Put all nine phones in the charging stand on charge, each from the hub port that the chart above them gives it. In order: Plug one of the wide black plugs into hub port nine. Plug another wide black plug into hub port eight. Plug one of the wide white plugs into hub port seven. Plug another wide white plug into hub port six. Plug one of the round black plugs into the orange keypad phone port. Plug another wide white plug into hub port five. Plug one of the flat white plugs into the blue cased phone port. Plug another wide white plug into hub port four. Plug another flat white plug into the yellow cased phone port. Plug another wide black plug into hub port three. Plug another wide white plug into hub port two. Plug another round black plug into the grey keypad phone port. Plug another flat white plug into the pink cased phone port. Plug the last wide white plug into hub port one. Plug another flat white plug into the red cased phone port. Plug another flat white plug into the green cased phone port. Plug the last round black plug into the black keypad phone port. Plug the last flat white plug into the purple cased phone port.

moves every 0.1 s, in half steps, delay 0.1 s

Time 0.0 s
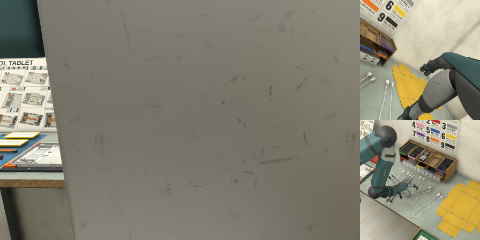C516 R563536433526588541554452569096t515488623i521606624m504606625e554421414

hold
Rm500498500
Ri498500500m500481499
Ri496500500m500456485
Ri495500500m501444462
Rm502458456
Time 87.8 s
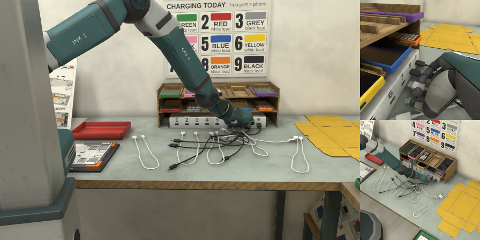C516 R552584511508577563600497491004t518533606i518560608m507545562e470481444

R500500511500496497500
R499500510
R500500511t501512494i502488493
R500502514t502514493i503486492
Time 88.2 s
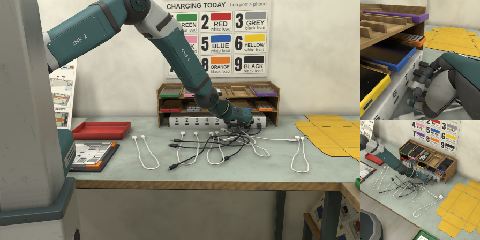C516 R552584512508578562600495493004t518533606i518560608m507545562e470481445

R498504517t502516492i504484491
R498502514499498501500t502518490i504483489
Rt503519489i504481488
Rt503520488i505480487
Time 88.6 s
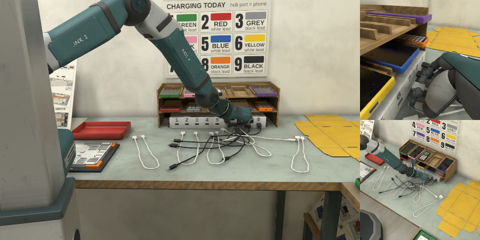C516 R552584514507578562600495494004t517533606i518560608m507545562e470482446

hold
hold
R498504511500498500500
R498504514
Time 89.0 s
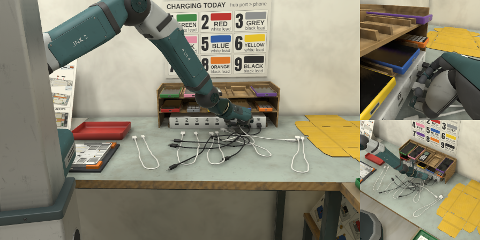C516 R552584514507578562600495494004t517533606i518560608m507545562e470482446

R498504514
R498502517
R498504517500498500500
R499504516
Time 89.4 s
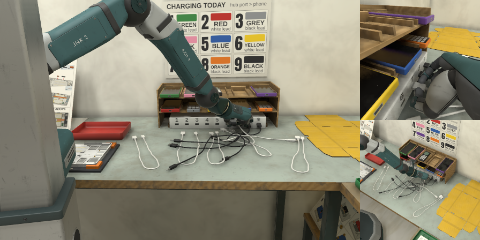C516 R552584515507578563600495495004t517534606i518560608m507545562e470482446

R499504516
hold
R497504509
R497504506
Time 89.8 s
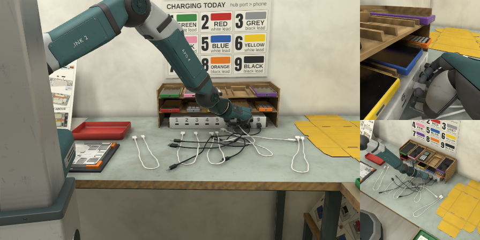C516 R552584516507578563600495495004t516534606i518560608m507545562e470483446

hold
R499504504
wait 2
R499500501500500500500
hold
